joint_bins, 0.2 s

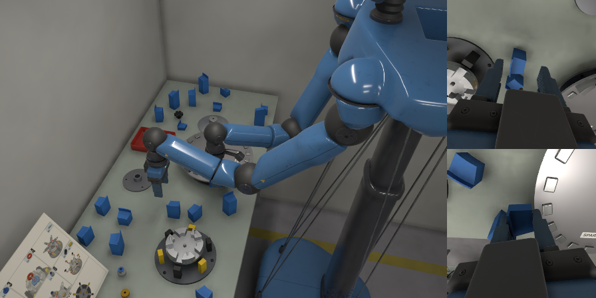R joints -36 18 93 0 -112 21, 452 50 115, -1 0 -100, 25 -97 0, 35. L joints -6 33 75 0 -108 9, 621 160 146, 0 0 -100, 5 -100 0, 56. Torso joints 773. Base. Camera 218 987 1159, 16 -72 -68, -97 -23 2

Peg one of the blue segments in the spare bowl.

128 128 127 128 128 128 69 128 128 127 128 128 128 152 128 128 128 128
